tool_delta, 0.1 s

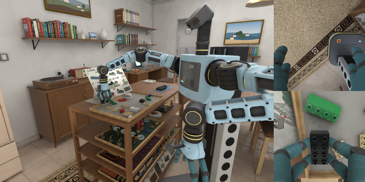R -239 370 1060, 0 100 0, 81 0 -58, 21, tips 18 -18 130, 19 19 131, -19 19 131, -19 -19 131. L 175 422 437, 0 100 0, -20 0 98, 112, tips 19 66 131, 19 -66 131, -19 -66 131, -19 66 131. Base. Camera 421, 0 27 96, 100 2 0

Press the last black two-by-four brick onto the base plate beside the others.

R503501488500500500485t500502500i500496499m500495498r500504499 L500500500 B500500500
